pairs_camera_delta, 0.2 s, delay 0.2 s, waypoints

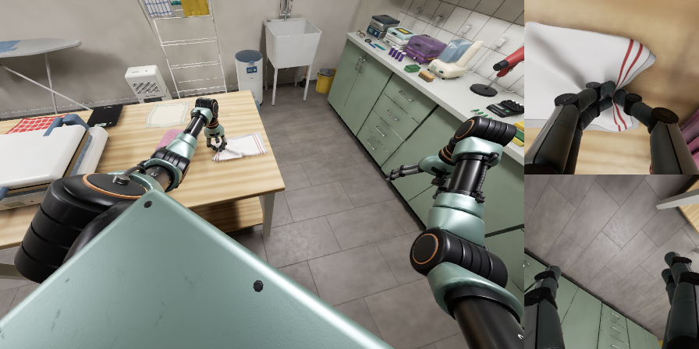R 520 40 604, 0 57 82, -85 -43 30, 126, tips 0 -75 146, 12 74 147, -12 74 147. L -218 -133 888, 0 57 82, -95 26 -18, 0, tips 0 13 146, 12 -3 146, -12 -4 147. Camera 681, 0 -57 -82

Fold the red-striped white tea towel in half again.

R: position x=+0 y=+0 z=+0 rotation rx=+0.1 ry=+0.0 rz=+0.0 | L: position x=+9 y=-14 z=-15 rotation rx=+0.3 ry=-0.3 rz=-0.6 thumb thumb_x=+0 thumb_y=-13 thumb_z=-6 index index_x=+0 index_y=+7 index_z=-3 middle middle_x=+0 middle_y=+10 middle_z=-4
